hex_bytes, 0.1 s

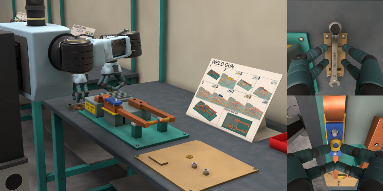R -128 469 1686, 9 98 -15, 84 1 54, 15, tips 19 -14 109, 19 16 109, -19 6 107, -19 -6 107. L -320 571 1947, 0 100 0, -54 0 84, 27, tips 19 22 131, 19 -22 131, -19 -22 131, -19 22 131. Base. Camera 611, 0 27 96, 100 -1 0

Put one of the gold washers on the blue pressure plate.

800800800800800800FFF800800800800800800800800800800800800800800800800800800C0F800800800800800800800800800800800800800800800
